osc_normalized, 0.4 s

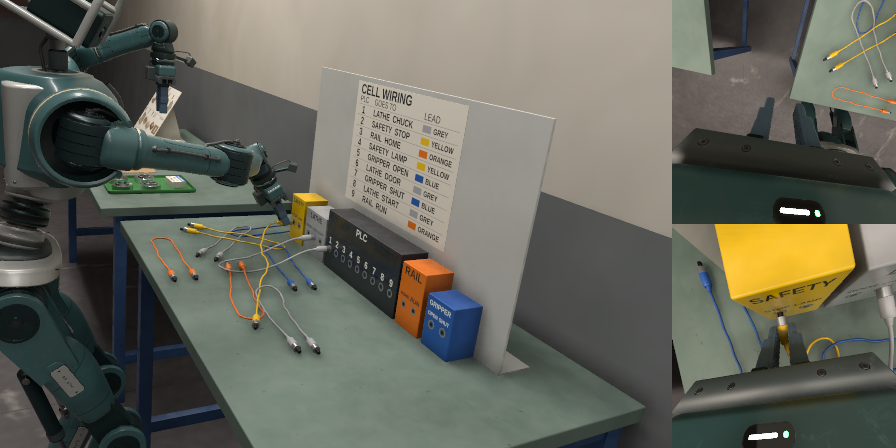R 607 76 60, 50 -2 -86, -1 -100 1, 13. L 327 359 314, 0 0 -100, 0 -100 0, 28. Base. Camera -97 -1420 572, 48 83 -29, 88 -47 11

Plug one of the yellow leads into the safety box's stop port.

[0.054, -0.002, -0.004, 0.000, 0.000, 0.000, 1.00, 0.000, 0.000, 0.000, 0.000, 0.000, 0.000, 0.49, 0.000, 0.000, 0.000]
